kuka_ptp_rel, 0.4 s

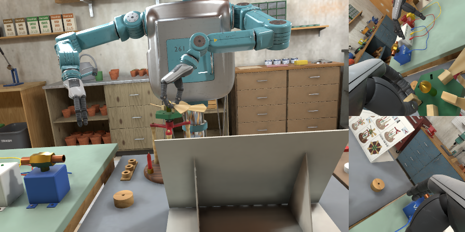R joints 41 77 -53 105 72 -42 7, 458 -379 243, 0 1 -100, 93 37 0, 96, tips 15 -12 123, 21 106 124, 4 106 125. L joints 75 18 -90 104 49 -55 34, 420 -69 264, 6 -2 -100, -52 85 -5, 8, tips 15 -36 123, 21 -59 125, 4 -60 125. Torso joints 419. Base. Camera 1400 2 469, -97 -7 -25, -5 100 -8

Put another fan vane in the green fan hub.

R: PTP_REL {A1 0.01, A2 0.00, A3 0.00, A4 0.05, A5 -0.07, A6 -0.03, A7 0.08}
L: PTP_REL {A1 -0.67, A2 -0.04, A3 -0.31, A4 -0.65, A5 -0.58, A6 0.68, A7 -0.27}
L: GRIP(0.0)
